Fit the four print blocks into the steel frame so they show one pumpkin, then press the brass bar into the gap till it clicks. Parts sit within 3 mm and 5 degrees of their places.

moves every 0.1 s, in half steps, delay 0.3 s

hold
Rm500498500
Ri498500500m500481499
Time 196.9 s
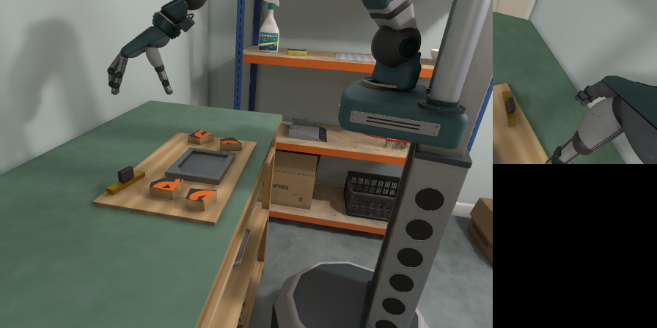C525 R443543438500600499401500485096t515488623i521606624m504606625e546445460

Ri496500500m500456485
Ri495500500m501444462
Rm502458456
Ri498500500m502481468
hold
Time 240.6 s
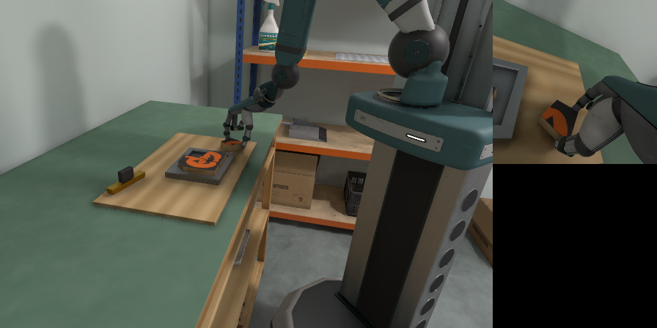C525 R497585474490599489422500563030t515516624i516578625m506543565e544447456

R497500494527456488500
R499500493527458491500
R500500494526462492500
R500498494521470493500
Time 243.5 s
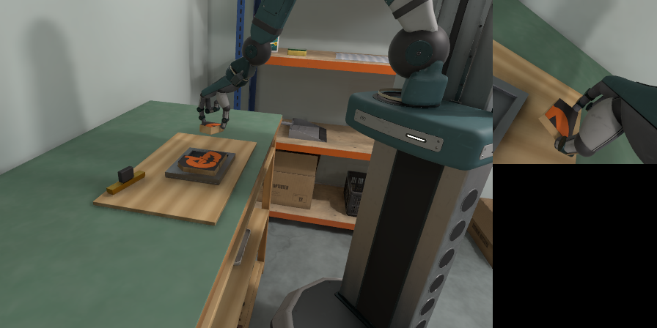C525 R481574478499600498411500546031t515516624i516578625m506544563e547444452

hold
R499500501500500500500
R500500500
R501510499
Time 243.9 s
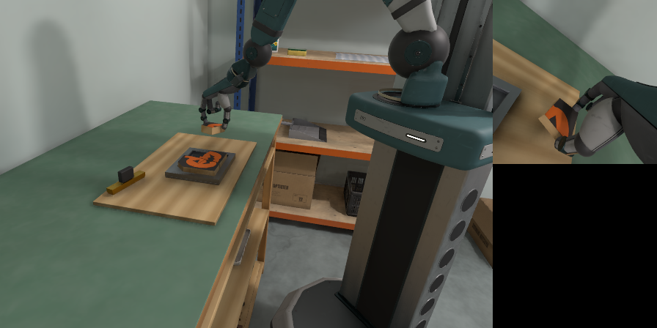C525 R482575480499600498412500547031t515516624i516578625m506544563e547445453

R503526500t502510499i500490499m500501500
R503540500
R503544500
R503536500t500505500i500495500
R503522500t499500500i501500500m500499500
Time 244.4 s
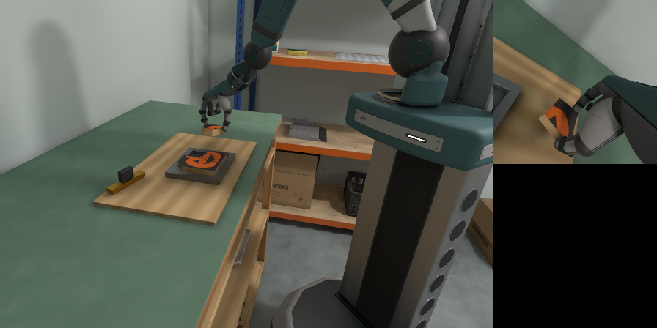C525 R482578480499600498412500547031t516516624i515578625m506545563e544448454

R500510500t499498500i501502500
R500504500t500496500i501504500
Rt499492500i500508500m500499503
Rm500499506
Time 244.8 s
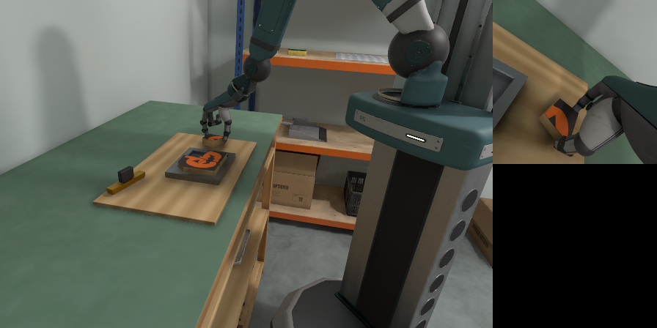C525 R483585480499600498412500547032t516515625i515579625m506545563e540451456

Ri500504500
Rm500500506
R500490500m500500506
R500476500
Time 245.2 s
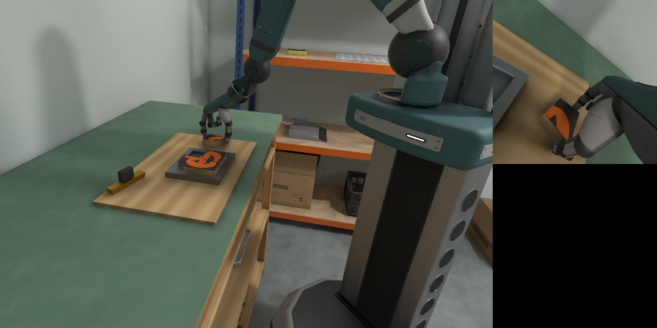C525 R483585480499600498412500547042t515508625i515586625m506543567e540451456

R500468500501498499500t500499500i499502500
R503472503504494499500
R501482504506492497500t500499500
hold
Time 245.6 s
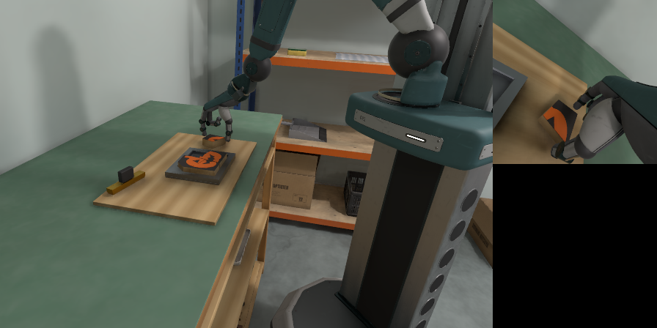C525 R483582480499600498412500547044t515506625i515587625m506543573e543448455

hold
hold
R501508499
R501518499
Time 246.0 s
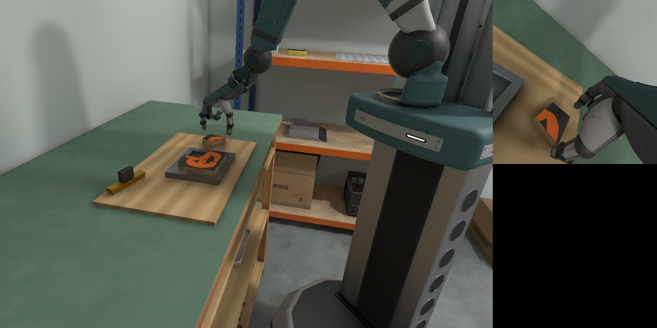C525 R483579481500600501410500544046t515506625i515588625m506543574e544447454

R500524500
R500524500t500505500i500495500
R500516500t500511500i500489500
R500510500i500489500
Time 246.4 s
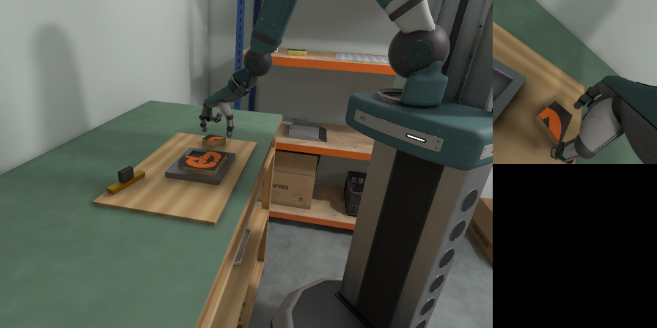C525 R483582481500600501410500544046t515506625i515588625m506543574e542449455

Rt500510500i500490500
Rt500501500i501498500
Rt500504499i501494499m500500498
Rt501508499i502491499m500500497
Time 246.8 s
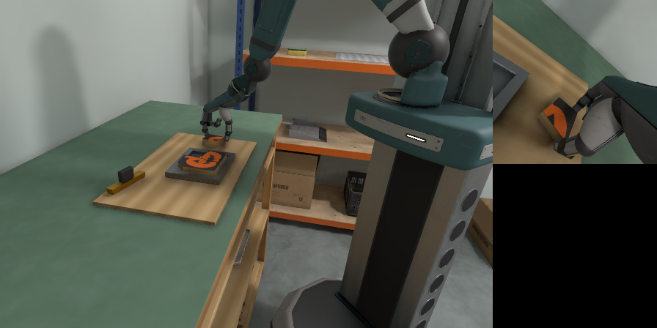C525 R483585481500600501410500544032t515514625i514579626m506543574e541451456

R500498500i501491499m500500497
R499480499t501512499i501489499m500500497
R496462490500498500500m500500497
R491450464499492501500m500500497
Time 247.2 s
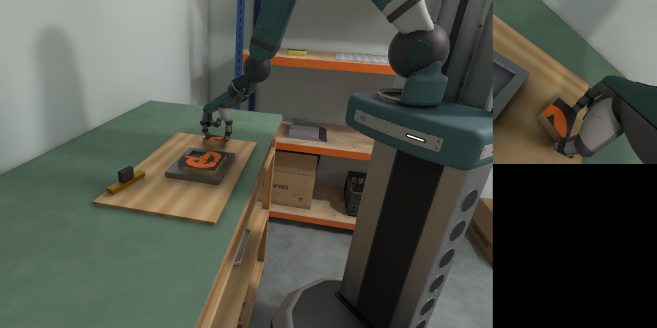C525 R483585481500600501410500544032t515514624i516578625m506543571e541451456

R484448435497488500500m500500497
R477460413497484500500
R476478406497482500500m500500497
R476496415497482500500
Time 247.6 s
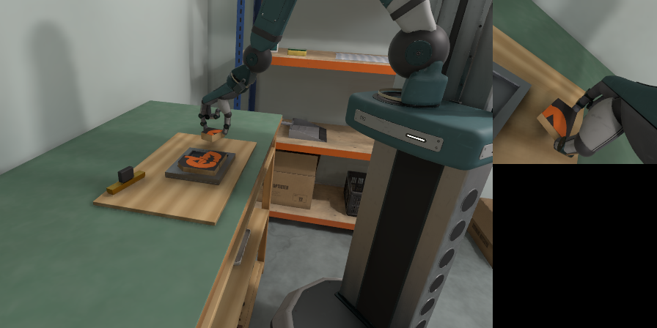C525 R481575474500600500408500540031t515515625i515578626m507543567e546444450

R477504430499486501500
R484510452499492501500m500501498
R491512467497496500500
R496508482
